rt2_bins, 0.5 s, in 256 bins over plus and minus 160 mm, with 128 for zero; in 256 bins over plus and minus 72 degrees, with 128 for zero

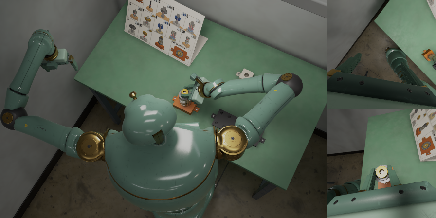R 362 -81 1020, 26 66 -71, 93 -37 0, 33. L 394 420 1250, 0 0 -100, 0 -100 0, 110. Base. Camera -265 -117 2548, 34 8 -94, 0 -100 -9

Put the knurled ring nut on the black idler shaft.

0 128 128 128 128 128 128 143 128 128 128 128 128 128 0 128 128 128
